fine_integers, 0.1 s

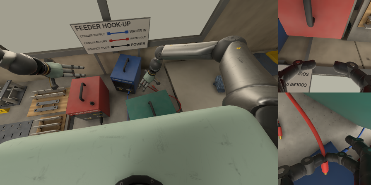R 503 -125 172, -9 25 -97, -61 75 25, 0, tips 0 -10 128, 23 50 152, 0 8 132, -23 51 152. L 532 372 389, 50 0 -87, 0 100 0, 30, tips 0 25 129, 23 -103 129, 0 -23 130, -23 -102 129. Base. Camera 117 -9 846, 44 -7 -90, -15 -99 0
50279,-12460,17207,10181,-29406,-4138,29,0,-981,12758,2303,4961,15161,0,818,13237,-2303,5121,15200,53245,37198,38855,23,26237,-51,3002,0,2481,12884,2303,-10302,12883,0,-2291,13048,-2303,-10233,12935,0,0,0

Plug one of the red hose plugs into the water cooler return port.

48435,-9748,18628,8365,-29177,-3992,0,0,-322,12327,2303,4926,15163,0,-621,12200,-2303,5086,15203,53265,37270,38819,23,26236,-55,2976,0,2491,12872,2303,-10295,12892,0,-2279,13056,-2303,-10225,12944,-16,7,0
